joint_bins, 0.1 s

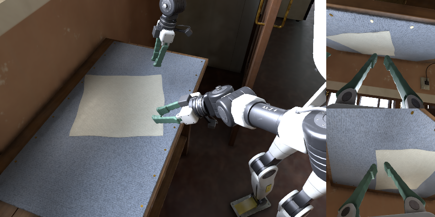R joints -35 101 10 115 -33 -20 126, 383 -566 92, 25 -6 -97, 21 98 0, 23. L joints 88 -15 -123 74 -6 -42 106, 501 -284 94, 54 -61 -59, 75 67 0, 22. Torso joints 524. Camera 747 264 780, -29 -61 -74, -90 43 0

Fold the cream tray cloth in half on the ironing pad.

113 139 126 122 146 129 131 48 118 128 129 119 135 132 116 46 128
